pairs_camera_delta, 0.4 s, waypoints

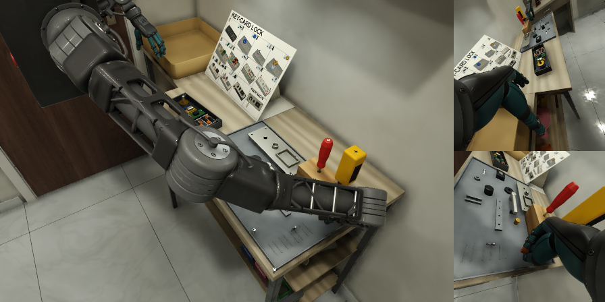R 268 175 839, 1 71 71, 0 -71 71, 9, tips 15 34 124, 24 58 125, 6 58 125, -10 41 58. L -327 -418 1305, 0 70 71, -84 -39 39, 96, tips 15 12 123, 21 -106 124, 4 -106 125, -13 -107 122. Base. Camera 783, -1 -71 -71

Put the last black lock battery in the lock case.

R: position x=+0 y=-3 z=-2 rotation rx=+0.1 ry=+0.0 rz=+0.0 grip=-9 thumb thumb_x=+1 thumb_y=+12 thumb_z=-3 index index_x=-1 index_y=-5 index_z=-2 middle middle_x=+0 middle_y=-5 middle_z=-2 ring ring_x=+0 ring_y=+1 ring_z=-2 | L: position x=+0 y=-1 z=+0 rotation rx=-0.3 ry=-0.1 rz=-0.8 | base forward=+1 left=+0 turn_left=+0.0
